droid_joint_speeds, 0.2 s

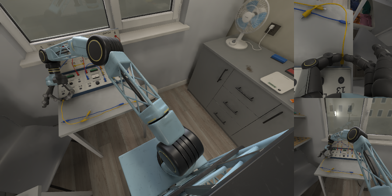R joints -11 61 34 60 0 88 -55, 679 449 39, -58 19 -79, 4 98 21, 4, tips 0 -16 158, 30 95 176, 0 11 160, -30 95 176. Torso joints 330. Base. Camera 6 170 693, 53 -27 -80, -46 -89 0

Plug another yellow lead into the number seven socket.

[-0.03, -0.10, -0.05, 0.04, -0.06, -0.10, 0.05, 1.00, 0.000, 0.000, 0.000, 0.000, 0.000, 0.000, 0.000, 0.000, 0.000, 0.000, 0.000, 0.000, 0.000, 0.000, 0.000, 0.00]
